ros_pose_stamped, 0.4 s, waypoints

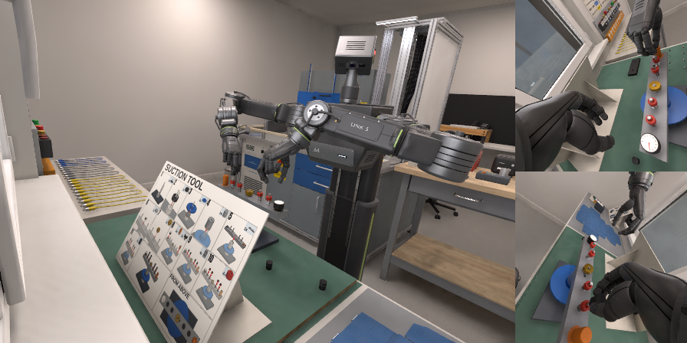R 441 -171 1021, 2 -1 -100, 39 92 0, 11, tips 13 28 105, 19 50 105, 6 52 105, -9 36 47, -18 35 43. L 483 58 1061, -2 -1 -100, -76 64 0, 25, tips 12 -21 104, 20 -58 106, 5 -58 105, -8 -34 55, -18 -33 50. Base. Camera 998 534 1273, -66 -70 -27, -74 67 8
right_pose: {position: {x: 0.4408, y: -0.1708, z: 1.0208}, orientation: {x: 0.201, y: 0.980, z: -0.004, w: 0.012}}
right_gripper: {position: 0.0107}
right_thumb: {thumb_x: 0.0126, thumb_y: 0.0277, thumb_z: 0.1045}
right_index: {index_x: 0.0195, index_y: 0.0500, index_z: 0.1046}
right_middle: {middle_x: 0.0056, middle_y: 0.0519, middle_z: 0.1053}
right_ring: {ring_x: -0.0089, ring_y: 0.0362, ring_z: 0.0474}
right_little: {little_x: -0.0185, little_y: 0.0355, little_z: 0.0429}
left_pose: {position: {x: 0.4834, y: 0.0583, z: 1.0609}, orientation: {x: 0.421, y: -0.907, z: 0.003, w: 0.011}}
left_gripper: {position: 0.0250}
left_thumb: {thumb_x: 0.0123, thumb_y: -0.0208, thumb_z: 0.1045}
left_index: {index_x: 0.0201, index_y: -0.0583, index_z: 0.1055}
left_middle: {middle_x: 0.0054, middle_y: -0.0584, middle_z: 0.1054}
left_ring: {ring_x: -0.0082, ring_y: -0.0337, ring_z: 0.0551}
left_little: {little_x: -0.0175, little_y: -0.0326, little_z: 0.0497}
base: {forward: 0.0000, left: 0.0000, turn_left: 0.000}

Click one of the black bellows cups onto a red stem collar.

right_pose: {position: {x: 0.4406, y: -0.1707, z: 1.0180}, orientation: {x: 0.201, y: 0.979, z: -0.001, w: 0.012}}
right_gripper: {position: 0.0000}
right_thumb: {thumb_x: 0.0126, thumb_y: 0.0327, thumb_z: 0.1025}
right_index: {index_x: 0.0194, index_y: 0.0490, index_z: 0.1045}
right_middle: {middle_x: 0.0046, middle_y: 0.0469, middle_z: 0.1033}
right_ring: {ring_x: -0.0089, ring_y: 0.0352, ring_z: 0.0484}
right_little: {little_x: -0.0175, little_y: 0.0343, little_z: 0.0441}
left_pose: {position: {x: 0.4829, y: 0.0578, z: 1.0612}, orientation: {x: 0.421, y: -0.907, z: 0.003, w: 0.010}}
left_gripper: {position: 0.0251}
left_thumb: {thumb_x: 0.0123, thumb_y: -0.0209, thumb_z: 0.1045}
left_middle: {middle_x: 0.0054, middle_y: -0.0588, middle_z: 0.1054}
left_ring: {ring_x: -0.0083, ring_y: -0.0336, ring_z: 0.0546}
left_little: {little_x: -0.0173, little_y: -0.0326, little_z: 0.0497}
base: {forward: 0.0000, left: 0.0001, turn_left: 0.000}
